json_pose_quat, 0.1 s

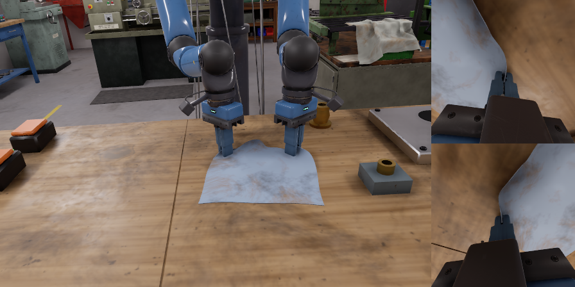R 592 -41 13, 4 4 -100, 77 64 5, 2. L 606 120 13, 4 -4 -100, -64 77 -5, 6. Camera 1310 -47 402, -89 -2 -46, 1 100 -6
{"right": {"position": [0.592, -0.041, 0.013], "rotation": [0.011, 0.423, 0.906, 0.025], "gripper": 0.002}, "left": {"position": [0.606, 0.120, 0.013], "rotation": [0.011, -0.339, 0.940, -0.025], "gripper": 0.006}}

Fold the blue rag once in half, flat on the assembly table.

{"right": {"position": [0.586, -0.042, 0.017], "rotation": [-0.015, 0.470, 0.882, 0.040]}, "left": {"position": [0.601, 0.122, 0.019], "rotation": [-0.019, -0.389, 0.920, -0.037], "gripper": 0.002}}
